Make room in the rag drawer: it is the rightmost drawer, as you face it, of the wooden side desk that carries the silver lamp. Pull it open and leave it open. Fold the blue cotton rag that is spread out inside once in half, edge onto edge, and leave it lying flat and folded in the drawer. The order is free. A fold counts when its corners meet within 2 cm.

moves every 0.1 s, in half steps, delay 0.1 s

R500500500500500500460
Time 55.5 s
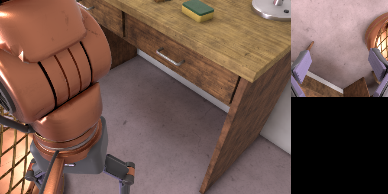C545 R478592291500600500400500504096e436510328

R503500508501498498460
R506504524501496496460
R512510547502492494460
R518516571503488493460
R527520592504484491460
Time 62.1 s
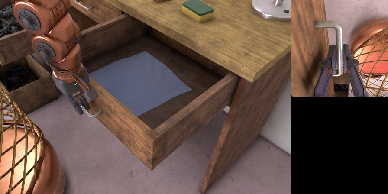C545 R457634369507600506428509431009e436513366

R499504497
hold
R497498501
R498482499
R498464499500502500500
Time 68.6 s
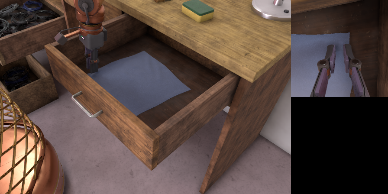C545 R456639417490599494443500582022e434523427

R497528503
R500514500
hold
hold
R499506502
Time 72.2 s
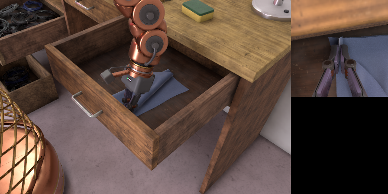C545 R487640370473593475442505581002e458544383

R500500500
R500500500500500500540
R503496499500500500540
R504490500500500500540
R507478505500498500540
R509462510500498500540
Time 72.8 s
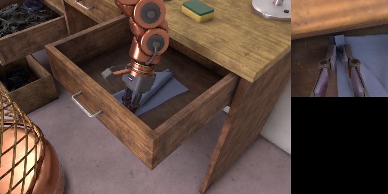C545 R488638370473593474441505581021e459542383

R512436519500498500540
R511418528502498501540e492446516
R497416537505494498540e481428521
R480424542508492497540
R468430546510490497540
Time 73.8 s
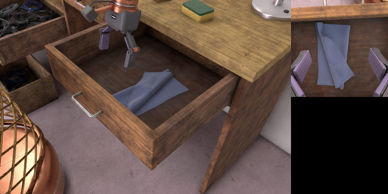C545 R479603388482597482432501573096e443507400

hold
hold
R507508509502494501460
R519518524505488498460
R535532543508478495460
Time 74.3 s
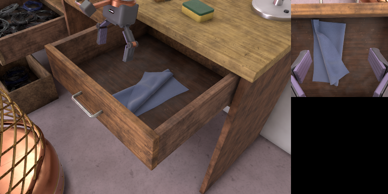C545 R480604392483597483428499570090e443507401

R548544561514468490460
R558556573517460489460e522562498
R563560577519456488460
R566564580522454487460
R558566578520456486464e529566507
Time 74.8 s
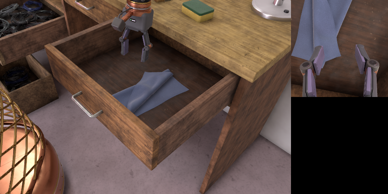C545 R496618410495600493408498539046e450525400

R543576557515470489500e524566509
R525584535509484493500
R513580518
R506568507
R500552500
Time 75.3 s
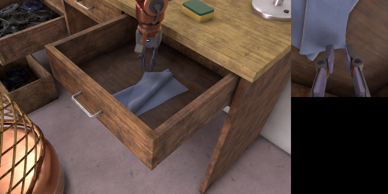C545 R502639419499600500403499525020e456543402

R498534499
R500514500
hold
R500506500
hold
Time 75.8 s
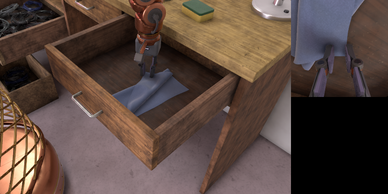C545 R502642419500600500403500525020e457545402

R500506500500500500490
R502506501500500500490
R502506501500500500490
R502506501501500503493
R503506499
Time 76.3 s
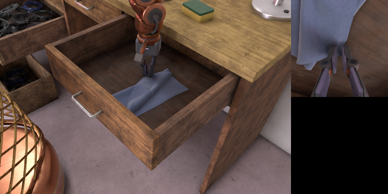C545 R503643419500600500403500525005e457545402

R504504500500500500495
hold
R500504500
R500504500
hold
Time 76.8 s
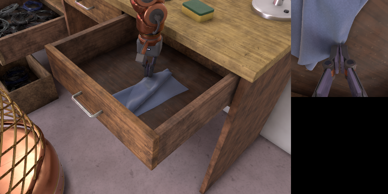C545 R503643419500600500403500525001e457546402

hold
hold
R499494497500502500500
R500484494
R501468492503504499500
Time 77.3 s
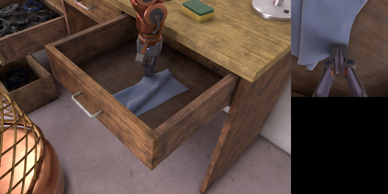C545 R503641418500600500403500526001e457544401

R502458490503506499500
R502460490503506499500e493472485
R500474494502504501500
R501488496
hold
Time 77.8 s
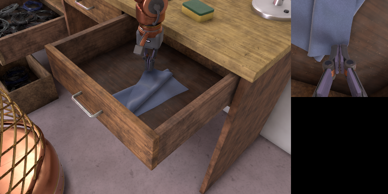C545 R504633416501600502405501530001e455538399

hold
hold
hold
hold
hold
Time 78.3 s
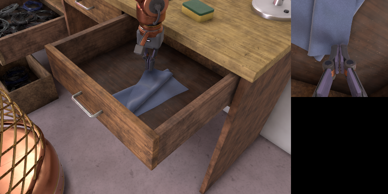C545 R504633416501600502405500530001e456538399

hold
hold
hold
hold
hold
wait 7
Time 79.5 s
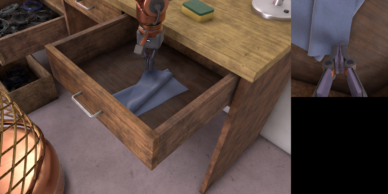C545 R504633416501600502404500530001e456538399

hold
hold
hold
hold
hold
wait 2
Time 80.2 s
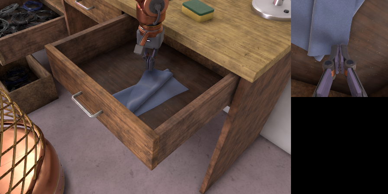C545 R504633416501600502404500530001e456538399

hold
hold
hold
hold
hold
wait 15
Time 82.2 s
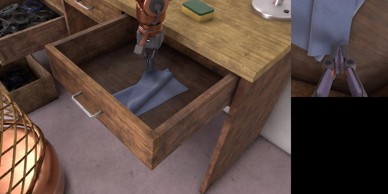C545 R504633416501600502404500530001e456538399

hold
hold
hold
hold
hold
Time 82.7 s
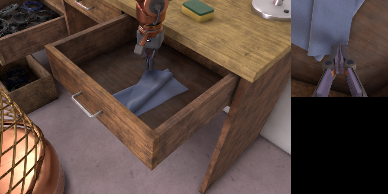C545 R504633416501600502405500530001e456538399

hold
hold
hold
hold
hold
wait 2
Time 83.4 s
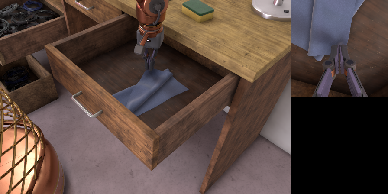C545 R504633416501600502405500530001e456538399

hold
hold
hold
hold
hold
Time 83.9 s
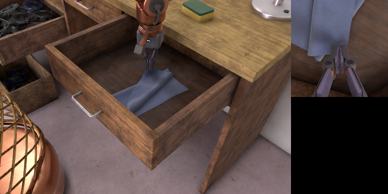C545 R504633416501600502404500530001e456538399

hold
hold
hold
hold
hold
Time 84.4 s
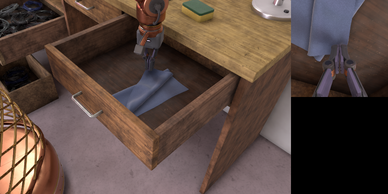C545 R504633416501600502405500530001e456538399

hold
hold
hold
hold
hold
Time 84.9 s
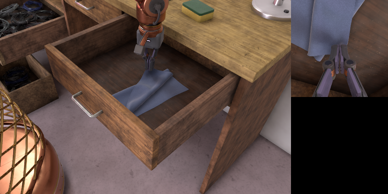C545 R504633416501600502404500530001e456538399

hold
hold
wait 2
R507494494503508499500
R516488487505516498500
R530482477508526495500
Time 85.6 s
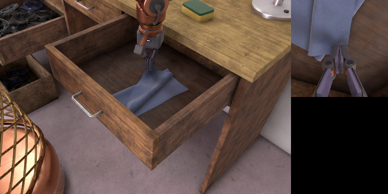C545 R505632415501600503406500533001e456537397

R541480471511534493500
R549488467514540492500
R554500469516544491500
R558516471516544491500
R559532473514542492500
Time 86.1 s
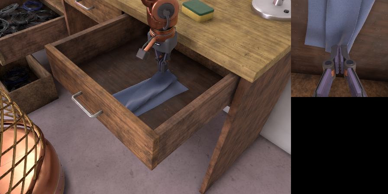C545 R517630407511599513423500564000e460539388

R555542478509532493500
R550538480507520494500
R538534484503510497500
R524522492
R510510497
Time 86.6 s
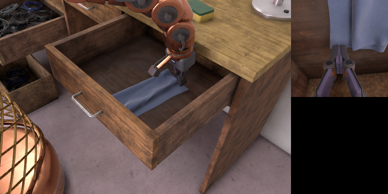C545 R530639401517597517438497579000e465557384

hold
hold
R497484497500500500540
R493466495500500500540
R483446494500500500540
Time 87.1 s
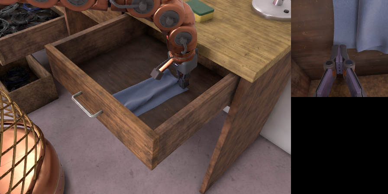C545 R531637401517597517438498578000e464553384

R472434494499500502540
R447438493492496510540
R416452501481492523540
R399466507474490529540
R398476509473490526533e476446557
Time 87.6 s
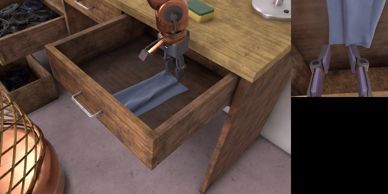C545 R516623400509599508436499576042e459528390

R414486508478492524500
R440490505485494518500
R467496507491496512500
R488496504
hold
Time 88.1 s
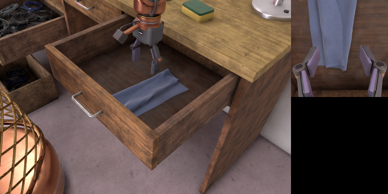C545 R499620401495600494432501573070e455522398

hold
hold
R502500501500500500460
R510504508500498500460
R523512519503496499460
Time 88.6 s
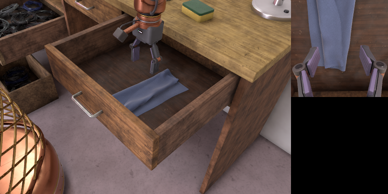C545 R500620401494600494431500573066e456523398

R543522533506494496460
R558532543507492492500
R560550546508492490500
R549568540507494492500e524586515
R529572524e518570513
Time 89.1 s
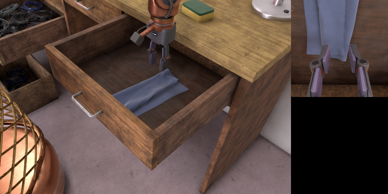C545 R511627410498600498428500569028e461537399

R509564510
R504544501
R502530501
R500516500
hold
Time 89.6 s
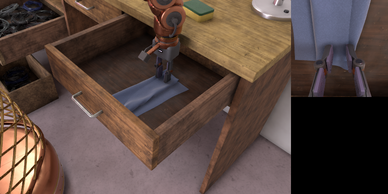C545 R515642413500600500427500568023e464551401

hold
hold
R500504500500500500490
R501504498500500500490
R501504498500500500490
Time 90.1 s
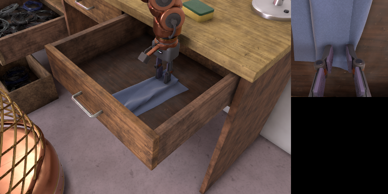C545 R515642412500600500427500568020e464551401

R501504498500500500492
R501504498500500500494
R501504498500500500495
R501502498
hold
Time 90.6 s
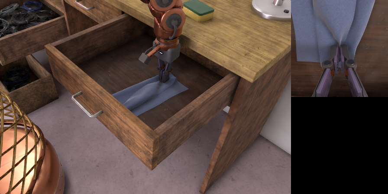C545 R516642412501600500427501568002e464552401

hold
hold
R496490499
R498476495503502499500
R502456484503504497500
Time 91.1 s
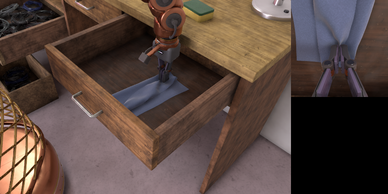C545 R516640411501600501427500568002e464549400

R511444472507508494500
R526460459513514488500
R545488449519518484500
R547518456518516486500e502534437
R542538467512512490500
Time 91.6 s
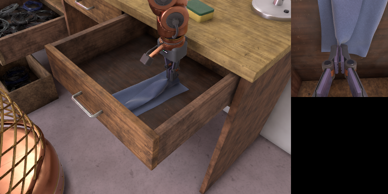C545 R523634401511599511436499577002e464544387

R533540480507508492500
R521530489
R509514493
hold
hold
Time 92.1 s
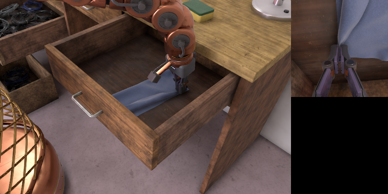C545 R528640397515598514439498579002e465554384

hold
hold
hold
R501500503
hold
R501500503
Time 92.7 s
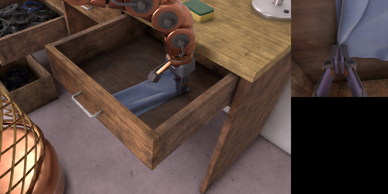C545 R529640398515598514439498579002e465554384

hold
hold
hold
R501496498500500500540
R500490496500500500540
R498476495499500502540
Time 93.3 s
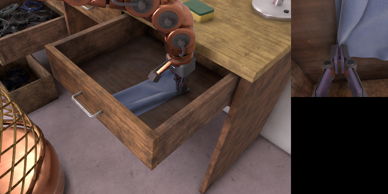C545 R529640398515598514439498579007e465553384

R494462493497500503540
R483440487496498505540
R467424479495498507540
R444420466486496514540
R419428454477494526540
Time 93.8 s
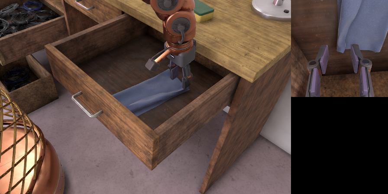C545 R523625394512599511438499578049e462532384

R406434448473492531540
R403436444475492531534
R406444450476494529500
R415450453479494526500
R435460463483496522500
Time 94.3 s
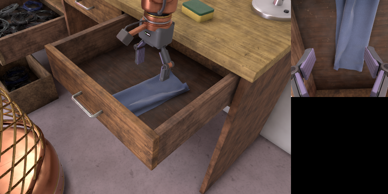C545 R499608380490599489433501574093e455511388

R456474475488498515500
R477488487492498510500
hold
hold
hold
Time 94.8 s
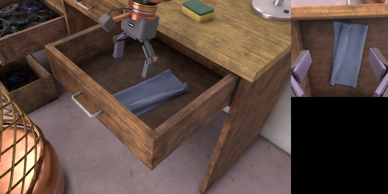C545 R491603376482597482431501573096e454508389

hold
hold
R498500499
R499500497
R499500497
R498500499
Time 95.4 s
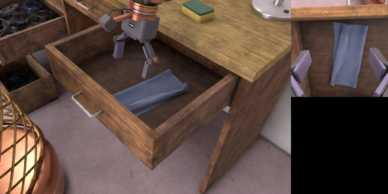C545 R491603375481597482431500573096e454508389

hold
hold
R492516505503504497460
R482536513507508492460
R472560524511512487460e480510501
R460582532513514483460e478522509
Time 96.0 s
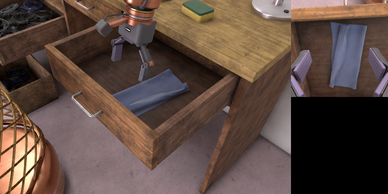C545 R488609377484598486434500575090e452509389

R460600528513514483460
R467604524511512487460
R480598514507508492460
R492584505502502494460
R496560499501500498460
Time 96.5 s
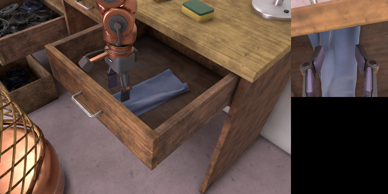C545 R480635383493600496443500582046e452523389

R498538499501500498460
R498520499501500498468
hold
hold
hold
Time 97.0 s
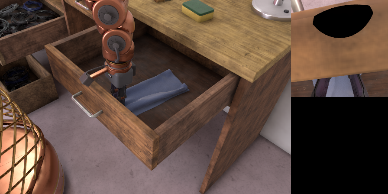C545 R480642383495600496443500582002e453527388

hold
R503500497500500500540
R505500493500500500540
R506502489500500500540
R509500488500500500540
